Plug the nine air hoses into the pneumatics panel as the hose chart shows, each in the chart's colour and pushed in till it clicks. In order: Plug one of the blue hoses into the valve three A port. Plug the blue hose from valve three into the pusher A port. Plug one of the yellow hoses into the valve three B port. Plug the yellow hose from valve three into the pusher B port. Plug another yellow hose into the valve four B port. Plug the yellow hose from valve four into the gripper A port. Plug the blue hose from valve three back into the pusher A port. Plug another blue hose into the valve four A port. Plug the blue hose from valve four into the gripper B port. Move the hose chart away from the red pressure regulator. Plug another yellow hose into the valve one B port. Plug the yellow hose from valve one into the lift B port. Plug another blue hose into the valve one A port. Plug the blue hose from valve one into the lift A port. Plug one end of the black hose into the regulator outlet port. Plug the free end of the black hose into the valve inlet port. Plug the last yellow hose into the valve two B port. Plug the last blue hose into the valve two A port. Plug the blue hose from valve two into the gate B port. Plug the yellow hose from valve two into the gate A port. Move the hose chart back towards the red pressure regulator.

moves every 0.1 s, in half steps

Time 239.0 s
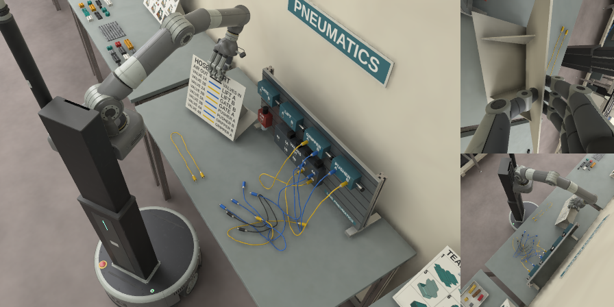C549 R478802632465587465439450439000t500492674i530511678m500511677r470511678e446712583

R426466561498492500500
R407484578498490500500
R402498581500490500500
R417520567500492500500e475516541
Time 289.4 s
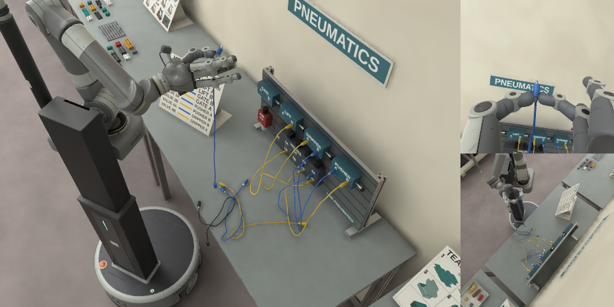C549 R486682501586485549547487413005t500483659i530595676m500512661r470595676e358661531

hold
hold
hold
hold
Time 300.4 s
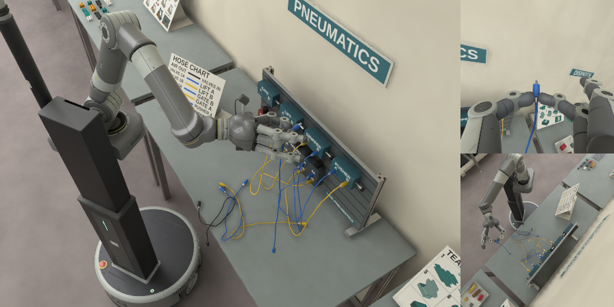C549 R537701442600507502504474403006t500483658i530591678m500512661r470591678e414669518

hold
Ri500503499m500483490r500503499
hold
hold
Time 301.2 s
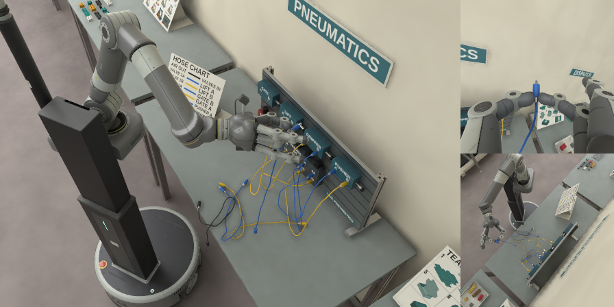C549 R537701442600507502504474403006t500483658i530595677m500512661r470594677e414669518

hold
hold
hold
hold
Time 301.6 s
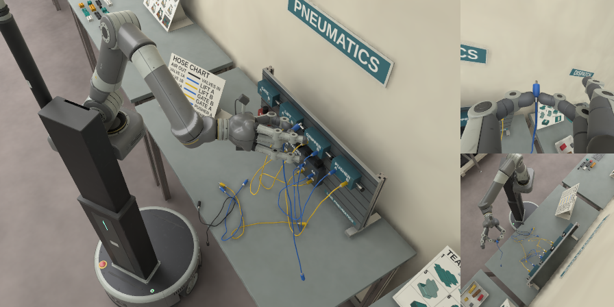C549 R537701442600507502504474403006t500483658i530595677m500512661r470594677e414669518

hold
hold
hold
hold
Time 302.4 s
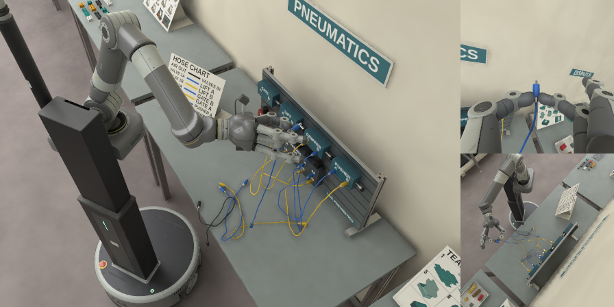C549 R537701442600507502504474403006t500483658i530595677m500512661r470594677e414669518

hold
hold
hold
hold
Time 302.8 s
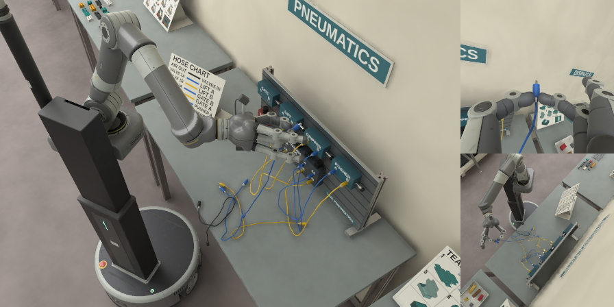C549 R537701442600507502504474403006t500483658i530595677m500512661r470594677e414669518

hold
hold
hold
hold
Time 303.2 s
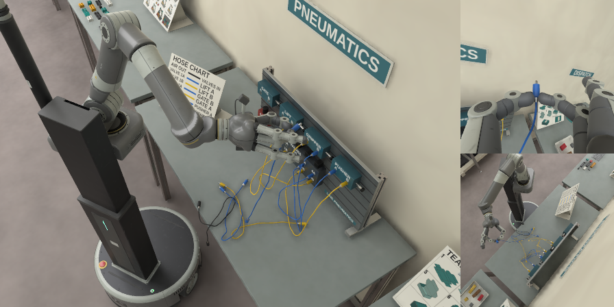C549 R537701442600507502504474403006t500483658i530595677m500512661r470594677e414669518

hold
hold
hold
hold
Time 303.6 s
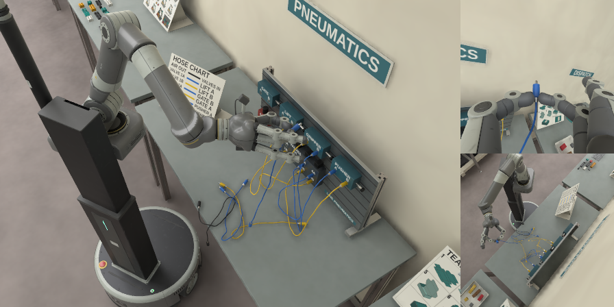C549 R537701442600507502504474403006t500483658i530595677m500512661r470594677e414669518

hold
hold
hold
hold
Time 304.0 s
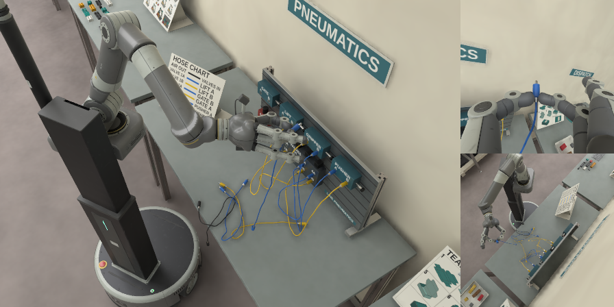C549 R537701442600507502504474403006t500483658i530595677m500512661r470594677e414669518

hold
hold
hold
hold
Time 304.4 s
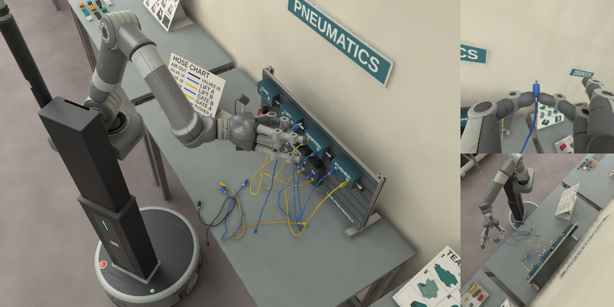C549 R537701442600507502504474403006t500483658i530595677m500512661r470594677e414669518

Rt500510494i500500499m500483489
hold
hold
hold
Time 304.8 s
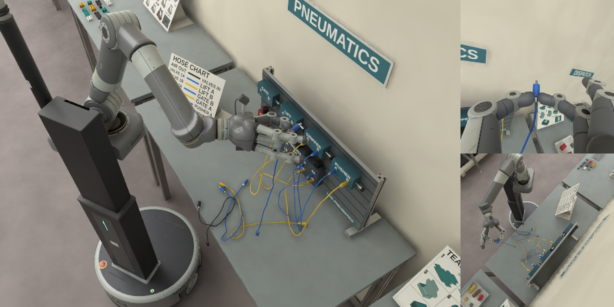C549 R537701442600507502504474403006t500483659i530594676m500512661r470594677e414669518

hold
hold
hold
hold
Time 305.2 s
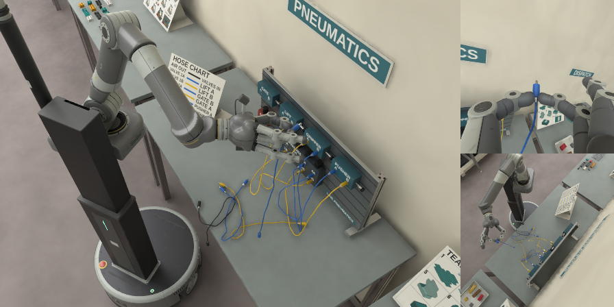C549 R537701442600507502504474403006t500483659i530594676m500512661r470594677e414669518

hold
hold
hold
hold
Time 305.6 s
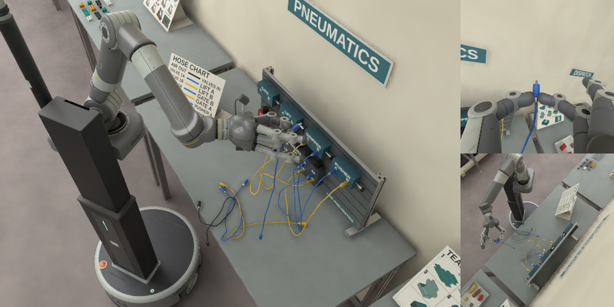C549 R537701442600507502504474403006t500483659i530594676m500512661r470594677e414669518

hold
hold
hold
hold
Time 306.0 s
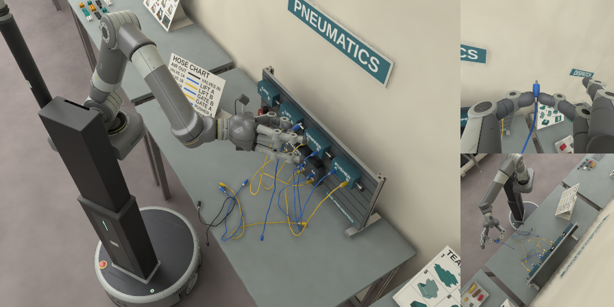C549 R537701442600507502504474403006t500483659i530594676m500512661r470594677e414669518

hold
hold
hold
hold
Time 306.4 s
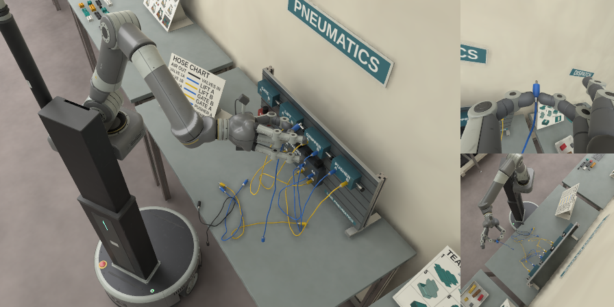C549 R537701442600507502504474403006t500483659i530594676m500512661r470594677e414669518

hold
hold
hold
hold
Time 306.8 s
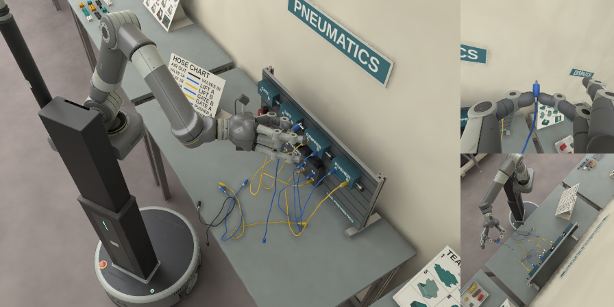C549 R537701442600507502504474403006t500483659i530594676m500512661r470594677e414669518

hold
hold
hold
hold
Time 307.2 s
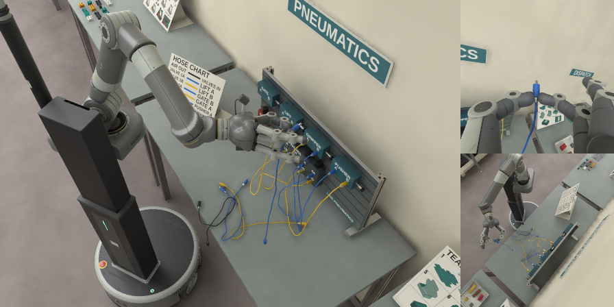C549 R537701442600507502504474403006t500483659i530594676m500512661r470594677e414669518

hold
hold
hold
hold
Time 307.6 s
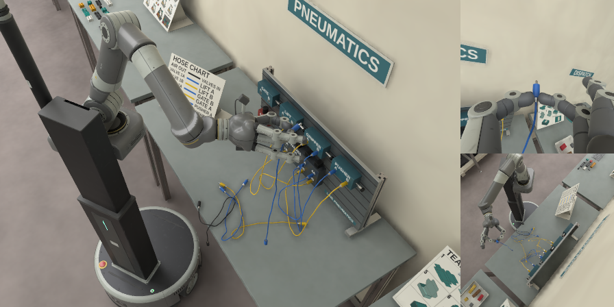C549 R537701442600507502504474403006t500483659i530594676m500512661r470594677e414669518

hold
hold
hold
hold
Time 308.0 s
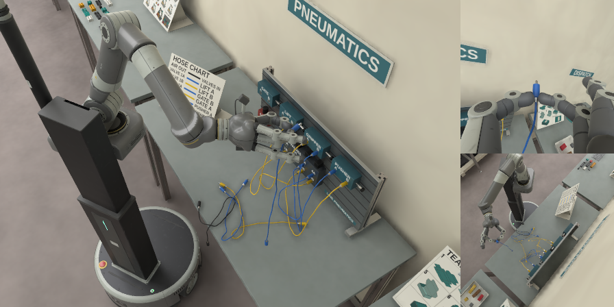C549 R537701442600507502504474403006t500483659i530594676m500512661r470594677e414669518

hold
hold
hold
hold
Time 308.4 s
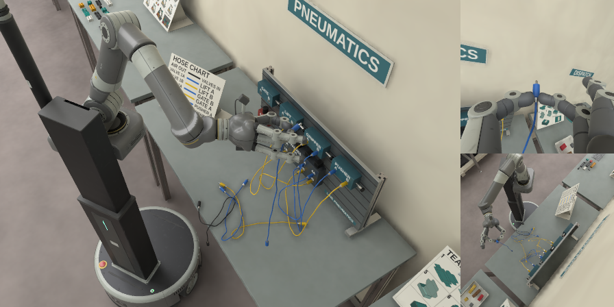C549 R537701442600507502504474403006t500483659i530594676m500512661r470594677e414669518

hold
hold
hold
hold
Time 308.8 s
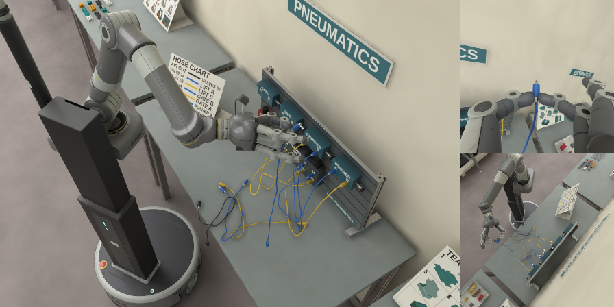C549 R537701442600507502504474403006t500483659i530594676m500512661r470594677e414669518

Rm500482488
hold
hold
hold
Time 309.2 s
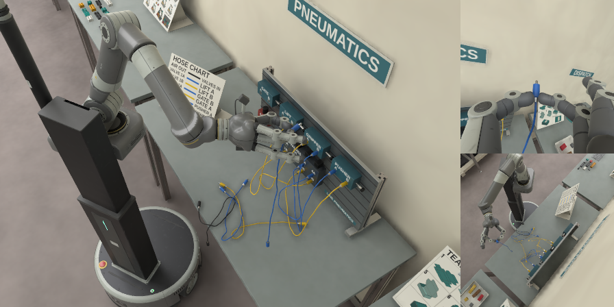C549 R537701442600507502504474403006t500483659i530594676m500512661r470594677e414669518

hold
hold
R500502500
R500514498500500502500
R498532499
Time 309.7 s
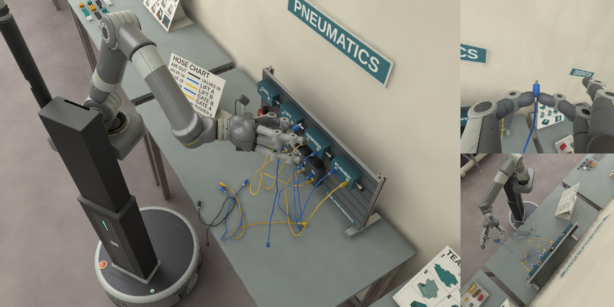C549 R537702442600507502504474403006t500483659i530594676m500512661r470594677e414669518

R489552505499498502500
R477566514497498505500
R461560528496498507500
R449548545496496509500
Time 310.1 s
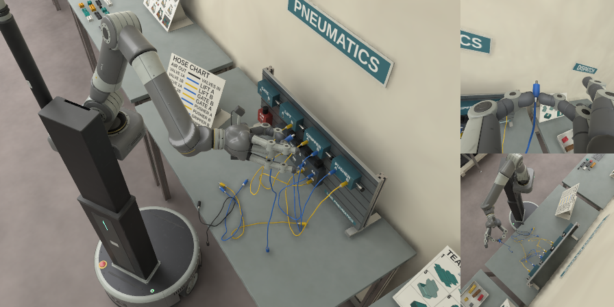C549 R532715444599511503506473404006t500483659i530594676m500512661r470594677e413668518

R443542555496496511500t500513492m500479486
R444540559496496511500t500515491m500476483r500500499
R452546565495496512500t500517489m500473480
R457552572493496512500t500519487m500471477
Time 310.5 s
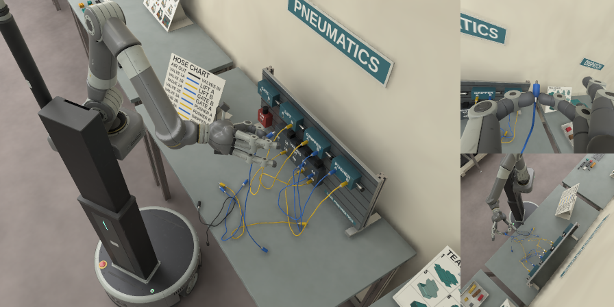C549 R520725458598519505510470405005t500483659i530594676m500512661r470594676e401663523

R464558581493496514500t500521486m500468474r500501500
R469564586493494514500t500522485m500467473
R476572590493494514500
R485578592493496514500
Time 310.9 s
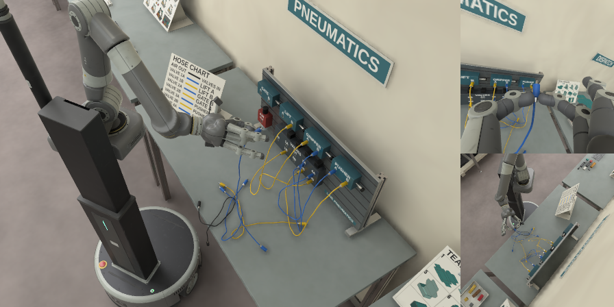C549 R513740476596528507516466407005t500483659i530594676m500512661r470595676e390661526

R493582592493496514500t500520486i500499501m500469476r500499500
R497584589493496512500t500519486m500470476
R504588585493496512500t500516489i500496502m500474481r500495502
R509592582493496512500t500513491i500493503m500479485r500493503
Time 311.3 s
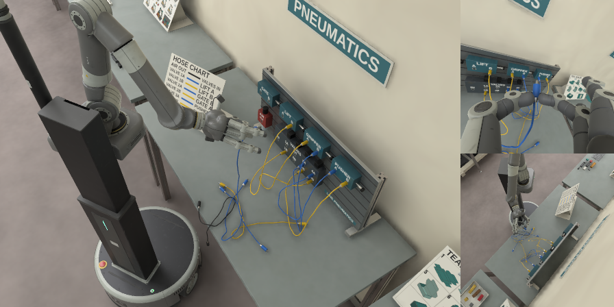C549 R512759496593537507522462410005t500483659i530593677m500511661r470593677e392661529

R513594579493498512500t500510493i500496501m500483488r500496502
R514596577494498510500i500500499r500501500
R513600571492498510500i500504499
R511604563490498511500t500512493i500504499m500481488r500504498
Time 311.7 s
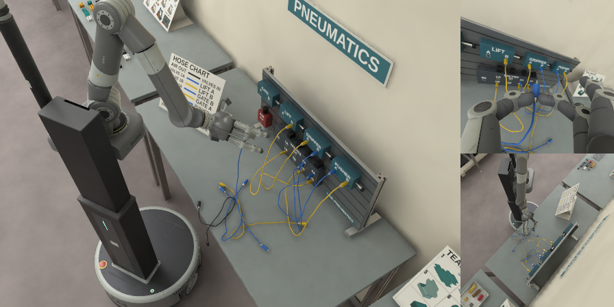C549 R515781513589545506527459413006t500482659i530591677m500511661r470591678e409666535

R507608554491498513500i500503499
R505612546489498515500t500511493m500483489
R504614544487498513500t500513492i500501499m500480487r500502499
R505614546487498513500t500515490m500477483
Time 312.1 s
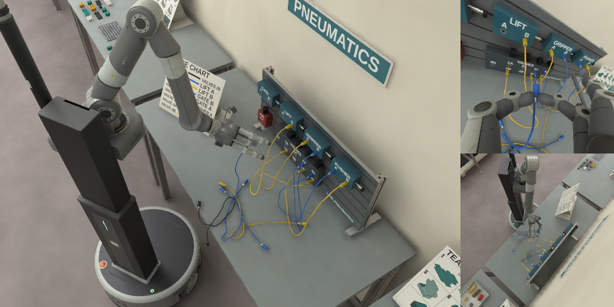C549 R517806524584554504532455417006t500482659i530593677m500511661r470594677e430677546

R506614544489498513500t500517489m500474481e578578568
R515610544488500511500t500519487i500501500m500471478e570584572
R531606546492500508500t500521485m500469475e562588563
R550596546495500505500t500522484m500467473e553588551
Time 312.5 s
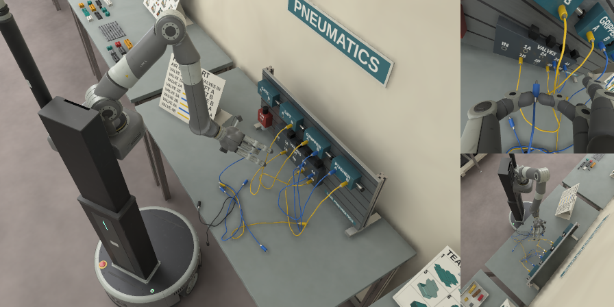C549 R521831534580561500537451421005t500482659i530595676m500511661r470594676e446696560

R565574542
R572550543m500467474
R567524542
R562506537t500523484m500466474
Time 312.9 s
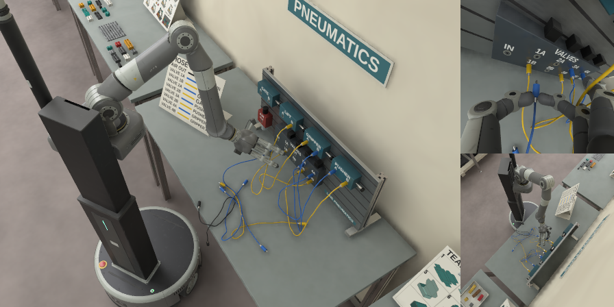C549 R536844543579561499538451421005t500482659i530595676m500511661r470594676e453709567

R548498528
R531496519
R517496510t500523484i500499500m500467474r500499500
R507498504t500520487i500496502m500471479r500496502
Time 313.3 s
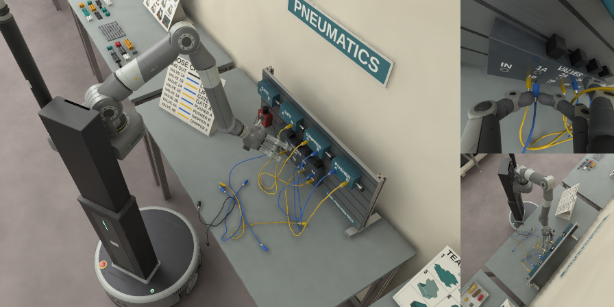C549 R543844548579561499537451421005t500483659i530594676m500511661r470594676e453711569

Rt500517490i500493503m500476484r500493503
Rt500513492m500481488r500495502
Ri500499500r500499500
Ri500503499r500503499
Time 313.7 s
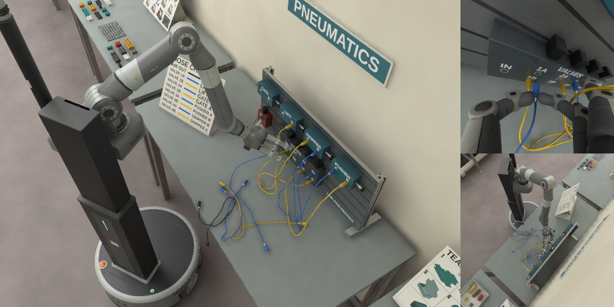C549 R544844548579561499537451421005t500483660i530588679m500511662r470589679e453711569

hold
Ri500504498r500504499
hold
hold
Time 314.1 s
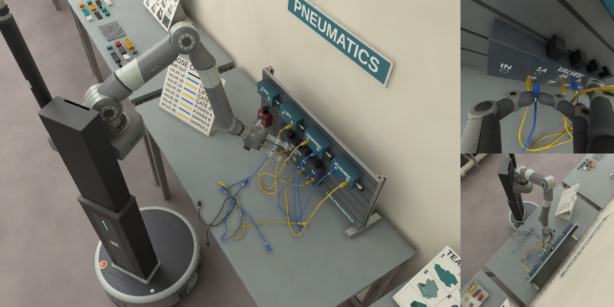C549 R544844548579561499537451421005t500483660i530593677m500511662r470593677e453711569

R509498502498500500500
R517496504497500503500
R518498506
R516498506t500514491i500501500m500479486r500501499
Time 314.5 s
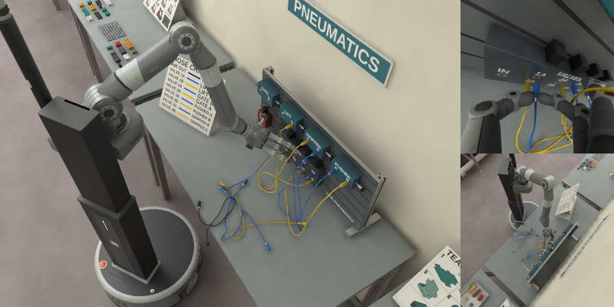C549 R546843549578562498538450422005t500483660i530593677m500511662r470594677e453712570

R512498507t500513492m500481488
R510498506500498498500
R507500503504492491500
R504500501508486482500t500515491m500478485
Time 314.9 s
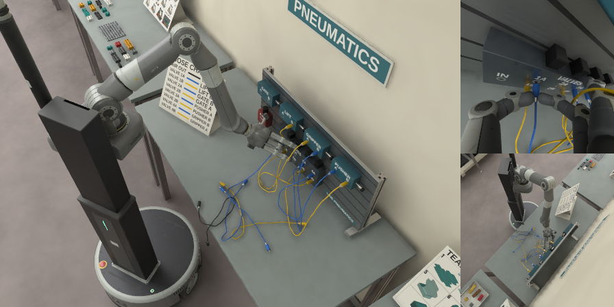C549 R548843550580560501538450423005t500483659i530595676m500511662r470595676e454713568

R504500499511482477500t500517489m500474482
R504500499512480474500t500519487m500472479
R504500499514478474500t500521486m500469476
R504500499516478474500t500523484m500466473e536548444
